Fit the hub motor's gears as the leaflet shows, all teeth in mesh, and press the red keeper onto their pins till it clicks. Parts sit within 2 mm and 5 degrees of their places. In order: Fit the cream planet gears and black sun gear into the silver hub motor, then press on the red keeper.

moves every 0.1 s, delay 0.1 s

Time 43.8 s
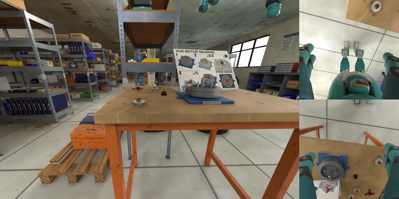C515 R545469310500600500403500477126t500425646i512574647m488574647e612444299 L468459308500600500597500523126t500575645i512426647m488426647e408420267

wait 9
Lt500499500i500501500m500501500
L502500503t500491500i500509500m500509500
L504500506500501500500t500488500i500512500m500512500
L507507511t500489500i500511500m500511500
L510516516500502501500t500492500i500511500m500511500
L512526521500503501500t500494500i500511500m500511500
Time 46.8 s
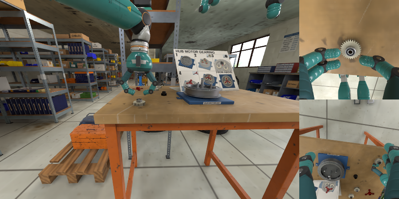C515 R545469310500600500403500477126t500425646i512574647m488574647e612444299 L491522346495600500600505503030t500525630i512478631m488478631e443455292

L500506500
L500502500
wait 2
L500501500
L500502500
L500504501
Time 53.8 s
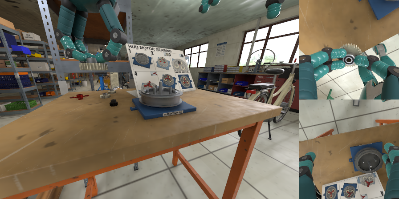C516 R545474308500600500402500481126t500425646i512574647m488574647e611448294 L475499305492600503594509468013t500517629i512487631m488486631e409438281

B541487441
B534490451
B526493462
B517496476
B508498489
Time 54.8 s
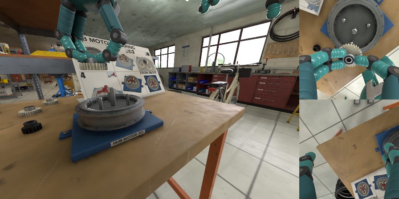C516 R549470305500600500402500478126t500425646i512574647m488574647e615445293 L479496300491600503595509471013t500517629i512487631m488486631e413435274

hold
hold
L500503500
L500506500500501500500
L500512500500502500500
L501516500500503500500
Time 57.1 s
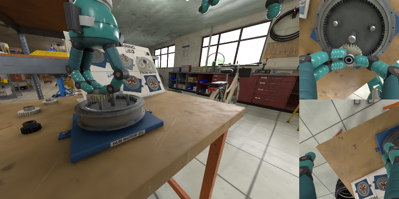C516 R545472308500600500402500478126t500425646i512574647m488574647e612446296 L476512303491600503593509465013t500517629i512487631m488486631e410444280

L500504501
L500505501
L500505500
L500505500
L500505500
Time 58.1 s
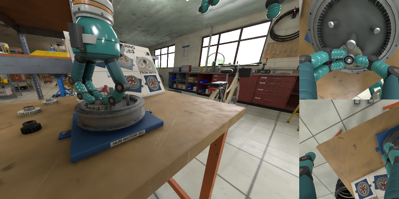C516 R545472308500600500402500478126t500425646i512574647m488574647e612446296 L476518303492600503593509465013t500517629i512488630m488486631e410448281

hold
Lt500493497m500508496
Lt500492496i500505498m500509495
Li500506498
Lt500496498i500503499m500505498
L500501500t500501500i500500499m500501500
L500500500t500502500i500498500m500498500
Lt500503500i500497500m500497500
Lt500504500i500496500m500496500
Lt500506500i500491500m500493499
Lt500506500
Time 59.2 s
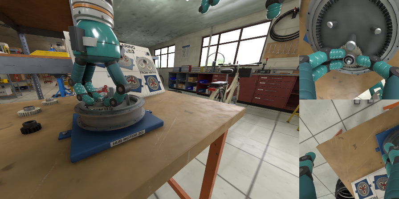C516 R545472308500600500402500478126t500425646i512574647m488574647e612446296 L476519303492600503593509465020t500521629i512485630m488482631e410448281

Lt500505501m500497499
Lt500504501i500498501m500499500
L500497500
L500492500t500501501e499494498
L498486500t500497500e499488496
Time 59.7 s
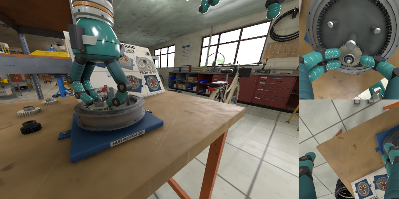C516 R545472308500600500402500478126t500425646i512574647m488574647e612446296 L476518303492600503593509465032t500527630i512478631m488478631e410448281

L494481501
L483481506t500497500
L467486511499499499500
L455493514t500499500
L449497515500499499500
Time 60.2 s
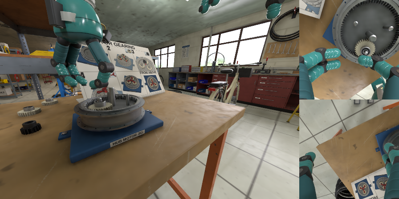C516 R549470305500600500402500478126t500425646i512574647m488574647e615445293 L468508304493600503594508466028t500524630i512478631m488478631e407442273

L448499516
L448500516500499500500
L449500516e479503479
L449502516500499500500e482501480
L449505516500498499500
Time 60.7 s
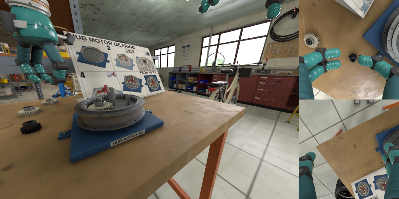C516 R545472308500600500402500478126t500425646i512574647m488574647e612446296 L436509315494600502594507467028t500523630i512478631m488478631e388446263

L450510515
L455517513
L463522511500499500500
L473525508
L485525504
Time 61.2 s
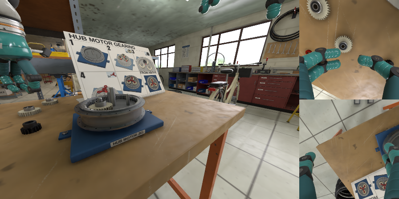C516 R545472308500600500402500478126t500425646i512574647m488574647e612446296 L412517322495600502595505469028t500523630i512478631m488478631e381451256

L493522502
L498515501
L500509500500499500500
hold
L500501500500500500500
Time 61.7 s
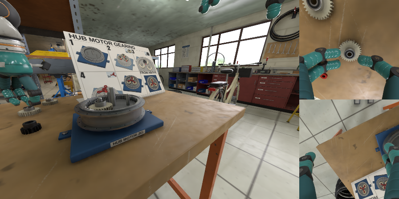C516 R545472308500600500402500478126t500425646i512574647m488574647e612446296 L409526323495600502595505470028t500523630i512478631m488478631e380455256

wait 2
L500500501
L501502501
L501504501
L500504501
L499504501
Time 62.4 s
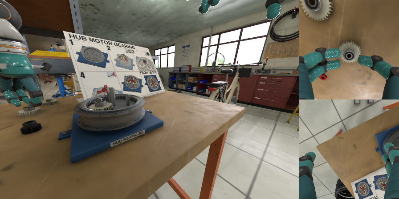C516 R545472308500600500402500478126t500425646i512574647m488574647e612446296 L409527324495600502595505470028t500523630i512478631m488478631e380456256

L500504500
L500504500
L500504500
L500504500
L500504500
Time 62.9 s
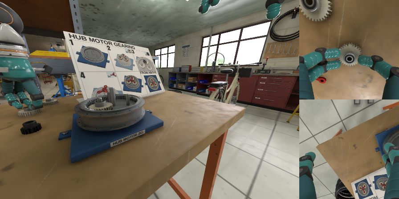C516 R545472308500600500402500478126t500425646i512574647m488574647e612446296 L409529324495600502595505470028t500523630i512478631m488478631e380457257

L500503500
L500500500
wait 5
Lt500499500i500502500m500502500
L500500499t500496500i500505500m500505500
Li500505500m500505500
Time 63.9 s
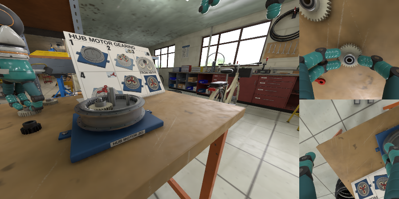C516 R545472308500600500402500478126t500425646i512574647m488574647e612446296 L409530324495600502595505470026t500523629i512479631m488479631e380457257

Lt500496500i500505500m500505500
Lt500497500i500505500m500505500
Lt500497500i500505500m500505500
Lt500497500i500505500m500505500
Lt500499499i500501499m500501499
Lt500496497i500503497m500504497
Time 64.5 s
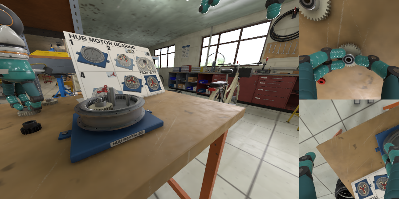C516 R545472308500600500402500478126t500425646i512574647m488574647e612446296 L409530324495600502595505470014t500518630i512486631m488486631e380457257

Lt500493495i500506496m500506496
hold
Lt500492496i500507497m500508496
hold
hold
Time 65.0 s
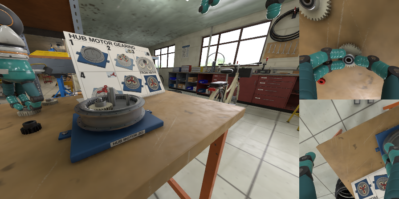C516 R545472308500600500402500478126t500425646i512574647m488574647e612446296 L409530324495600502595505470013t500517629i512487630m488486630e380457257

L500497500
L500492500500499500500
L501486500500497500500
L502482500500494500500
L506477500500491501500
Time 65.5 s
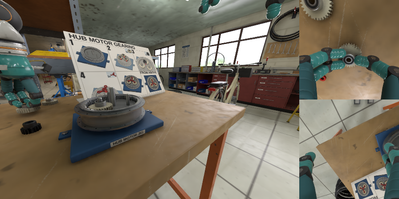C516 R545472308500600500402500478126t500425646i512574647m488574647e612446296 L409527324495600502596505472013t500517629i512487630m488486631e380456256

L512473499500489501500
L522473498500486500500
L530474498500484500500
L538477498500483501500
L543483497499482501500e518488518
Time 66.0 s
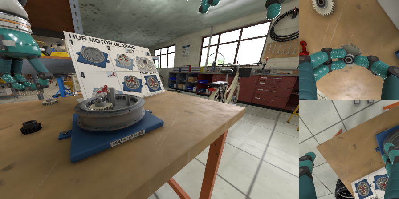C516 R545472308500600500402500478126t500425646i512574647m488574647e612446296 L419513323494600501600506495013t500517629i512487630m488486631e383450259

L547488496499482500500e521490520
L547492495500482500500e522492520
L547495495500482501500
L547497495500482500500
L547498496500482500500
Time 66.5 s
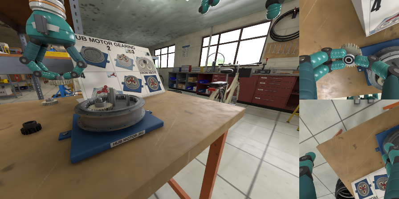C516 R545472308500600500402500478126t500425646i512574647m488574647e612446296 L444507321493600498595508529013t500517629i512487630m488486631e395445270

L546498496499482500500
L542500497499484500500
L537502498500486500500
L529503498500489500500e521496510
L522505498500491500500
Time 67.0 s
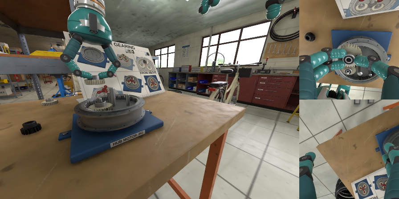C516 R545472308500600500402500478126t500425646i512574647m488574647e612446296 L468506319493600495582509557013t500517629i512487631m488486631e410444280

L513507499500494500500
L505507500500497500500
L500505500
hold
hold
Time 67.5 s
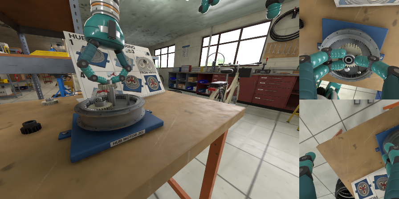C516 R545472308500600500402500478126t500425646i512574647m488574647e612446296 L474509318493600494575509565013t500517629i512487631m488486631e415444282

hold
L500500500
L499502500501499499500
L499503501
L500504501
L501505500
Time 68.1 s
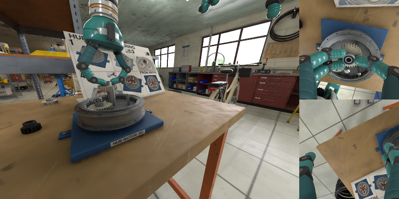C516 R545472308500600500402500478126t500425646i512574647m488574647e612446296 L474510318494600495575508566013t500517629i512487631m488486631e414445282

L500505500
L500505500
L500505500
L500505500
L500505500
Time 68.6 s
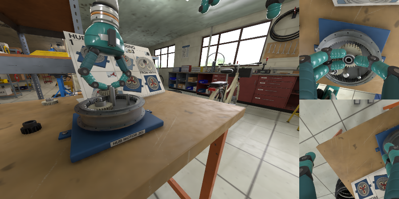C516 R545472308500600500402500478126t500425646i512574647m488574647e612446296 L474513318494600495575508566013t500517629i512487631m488486631e414446282

L500505500
L500505500
L500505500
L500505500
L500505500
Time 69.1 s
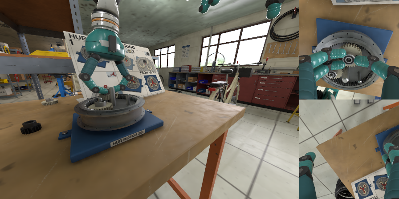C516 R545472308500600500402500478126t500425646i512574647m488574647e612446296 L474516318494600495575508566013t500517629i512487631m488486631e414448283

L500505500
L500505500
L500505500
L500504500
hold
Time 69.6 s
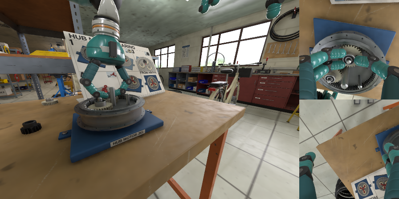C516 R545472308500600500402500478126t500425646i512574647m488574647e612446296 L474519318494600495575508566013t500517629i512487630m488486631e414449283

hold
Lt500496499i500504499m500505498
L500500500t500499500i500501500m500501500
Lt500502500i500498500m500498500
L500499500t500503500i500497500m500497500
Lt500504500i500496500m500496500
Lt500506500i500492500m500493500
Lt500503500i500494500
hold
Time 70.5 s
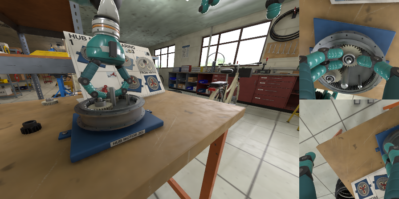C516 R545472308500600500402500478126t500425646i512574647m488574647e612446296 L474518318494600495575508566025t500523629i512480631m488480631e414449283

L500499500
L500496500
L500491500
L498483500500499500500
L493478500
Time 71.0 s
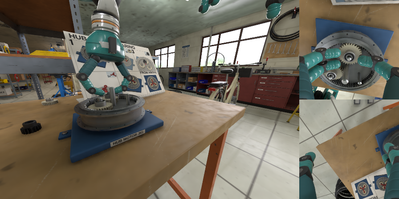C516 R545472308500600500402500478126t500425646i512574647m488574647e612446296 L474516318494600495575508566028t500523629i512478631m488478631e414448283

L479482499500498500500
L464488498500497500500
L454494498500496500500
L450498498500496500500e465497476
L449500500500496500500e469498476
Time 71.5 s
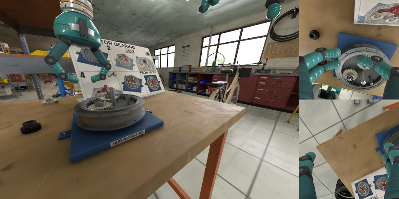C516 R545472308500600500402500478126t500425646i512574647m488574647e612446296 L457508318495600495571507570028t500523629i512478631m488478631e403445276

L449500503500496500500
L450501508500496500500
L450501513500496500500
L454501520500496500500
L458501526501496500500
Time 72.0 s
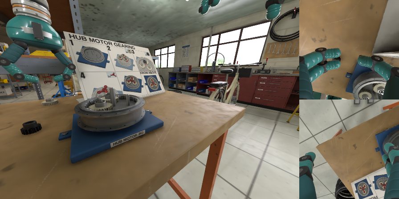C516 R545472308500600500402500478126t500425646i512574647m488574647e612446296 L429509322496600495566506575028t500523629i512478631m488477631e389446264

L461501531501496500500
L463502534500496500500
L465506535500496500500
L468513533501496501500
L475521526501497501500
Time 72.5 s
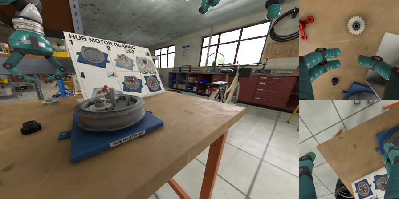C516 R545472308500600500402500478126t500425646i512574647m488574647e612446296 L408511339498600495559506580028t500523629i512478631m488477631e392451269

L483527518501497500500
L491528511
L496524505501498501500
L499517502
L500511501
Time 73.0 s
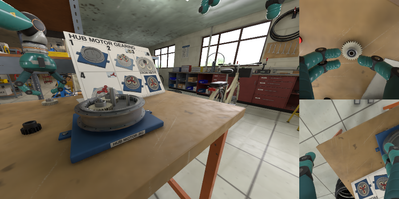C516 R545472308500600500402500478126t500425646i512574647m488574647e612446296 L401524346497600495556506583028t500523629i512478631m488477631e397460275

hold
hold
L500500500
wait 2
L502502500
L503503500500499500500
L503504501
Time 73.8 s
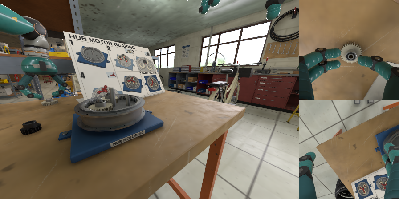C516 R545472308500600500402500478126t500425646i512574647m488574647e612446296 L401526347497600496556505583028t500523629i512478631m488477631e397461275

L501504501
L500505500
L500504500
L500504500
L500504500
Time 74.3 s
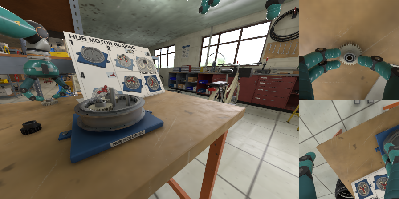C516 R545472308500600500402500478126t500425646i512574647m488574647e612446296 L402529347497600496555505583028t500523629i512478631m488477631e398462276

L500504500
L500504500
hold
L500500500
Lt500501501
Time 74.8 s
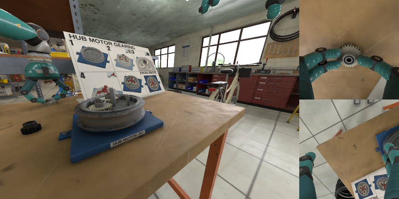C516 R549471305500600500402500478126t500425646i512574647m488574647e615445293 L405529344497600496555505583028t500523629i512478631m488477631e401462273

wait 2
Lt500501502
hold
Lt500496501i500505500m500504500
Lt500495500m500505500
Li500505500m500505500
Lt500497500i500505500m500505500
Lt500498500i500505500m500505500
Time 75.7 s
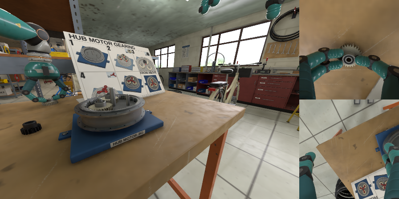C516 R545472308500600500402500478126t500425646i512574647m488574647e612446296 L402530347497600496555505583018t500519629i512483631m488482631e398463276

Lt500502500i500505500m500505500
Li500500499m500503500
Lt500498498i500502498m500502498
Lt500493497i500504497m500503497
L500500500t500490496i500507497m500505497
Lt500492496
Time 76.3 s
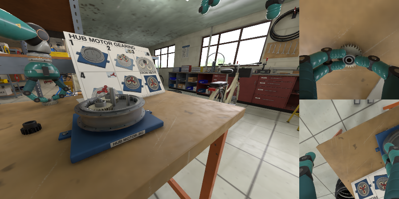C516 R545472308500600500402500478126t500425646i512574647m488574647e612446296 L402530347497600496555505583014t500517628i512487630m488486630e398463276

L500499500t500492497i500508497m500507497
L500496500
L500492500
L500486500500499500500t500492496
L501480500500498500500
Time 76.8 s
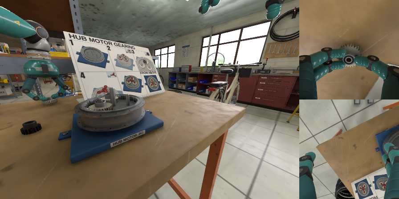C516 R545472308500600500402500478126t500425646i512574647m488574647e612446296 L402528347497600496555505584013t500517629i512487631m488486631e398462275

L503474498500497500500
L505468495500496500500
L509463491499495500500
L515462486499494500500
L524467478500494500500
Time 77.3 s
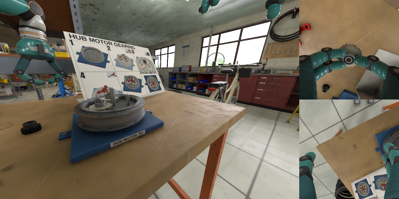C516 R545472308500600500402500478126t500425646i512574647m488574647e612446296 L406511344497600495548506587013t500517629i512487631m488486631e397454273

L531475472499494500500
L535485467499493500500
L537494466499493500500
L539499467499493500500e494492492
L541500470499493499500e499491496
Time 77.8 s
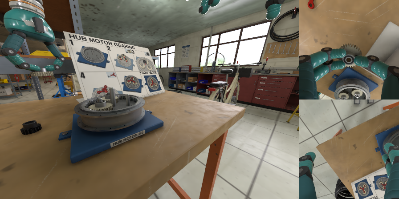C516 R545472308500600500402500478126t500425646i512574647m488574647e612446296 L424502327497600494537506593013t500517629i512487631m488486631e390446265

L544500474499494499500
L546501478499494500500
L548501482499493500500
L550500486499493499500
L551500491499493499500
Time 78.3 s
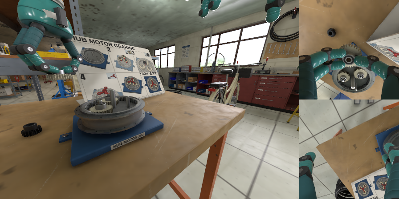C516 R542469305500600500402500478126t500425646i512574647m488574647e608443292 L446499312498600493524507597013t500517629i512487631m488486631e390440264

Re500501500 L551500495499494500500e532494521
L552501498499494500500e534495521
L551502499499493500500e536497520
Re500502501 L545503500500494499500
L538509499500495499500
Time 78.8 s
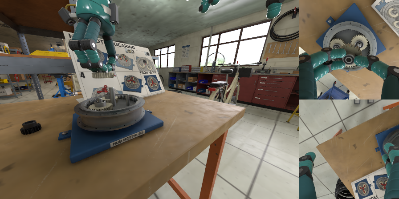C516 R545472308500600500402500478126t500425646i512574647m488574647e612445295 L477502313499600492512508599013t500517629i512487631m488486631e411440279

L528512499500496500500
L519513500500497500500
L510513500
L503510500500499499500
L500505500
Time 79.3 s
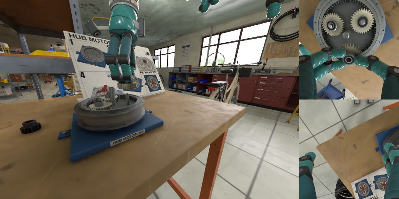C516 R549470305500600500402500478126t500425646i512574647m488574647e615444293 L492507310499600491506509599013t500517629i512487631m488486631e426441282

hold
hold
hold
L500502499501500501500
L499504498501500502500
L499504498
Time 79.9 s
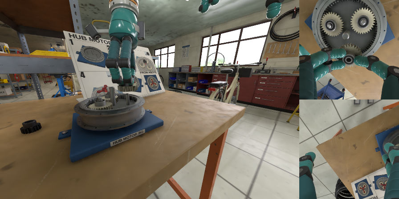C516 R549470305500600500402500478126t500425646i512574647m488574647e615444293 L492508310499600492506508599013t500517629i512487631m488486631e425442282

L500504499
L500505500
L500505500
L500505500
L500505500
